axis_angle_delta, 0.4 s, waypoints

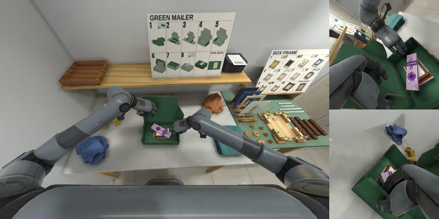R 430 -87 58, 14 1 -99, -5 100 0, 7, tips 17 34 124, 24 57 125, 6 57 124, -13 56 121. L 491 101 180, 21 2 -98, -11 99 0, 45, tips 16 -15 123, 26 -76 125, 6 -76 124, -15 -76 121. Base. Head 0 53. Camera 125 0 714, 60 0 -80, 0 -100 0

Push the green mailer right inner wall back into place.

right position: 0.0 0.2 0.1; rotation: 0.83 -0.35 0.42 0.2; gripper: 0.0; thumb: 0.1 0.6 -0.1; index: 0.0 -0.3 -0.1; middle: 0.0 -0.1 0.0; ring: 0.0 -0.4 0.0
left position: -0.1 0.0 0.0; gripper: 3.8; thumb: 0.2 -0.7 0.0; index: 0.0 0.0 0.0; middle: 0.0 0.0 0.1; ring: 0.0 -0.1 -0.1
base: 0.0 0.0 0.0
